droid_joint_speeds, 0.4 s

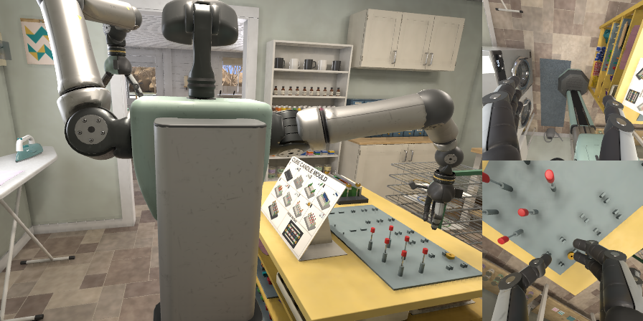R joints 57 121 -88 74 -66 23 91, 74 -822 985, 1 -1 -100, 73 -68 2, 34, tips 0 -27 145, 23 25 147, 0 25 147, -23 102 129. L joints 160 18 -146 85 -83 65 -143, 506 224 1361, 0 0 -100, 0 -100 0, 126, tips 0 76 145, 23 -74 147, 0 -74 147, -23 -74 147. Torso joints 785. Base. Camera -642 53 1432, 94 -24 -26, -24 -97 3

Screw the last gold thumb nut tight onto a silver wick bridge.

[-0.33, -0.11, -0.10, -0.16, 0.37, 0.26, -1.20, 0.73, 0.000, 0.000, 0.000, 0.000, 0.000, 0.000, 0.000, 0.000, 0.000, 0.000, 0.000, 0.000, 0.00, 0.00, 0.00, 0.00, 0.00, 0.00, 0.00, 0.00, 0.000, 0.000, 0.000, 0.000, 0.000, 0.000, 0.000, 0.000, 0.000, 0.000, 0.000, 0.000, 0.000, 0.000, 0.000, 0.000]
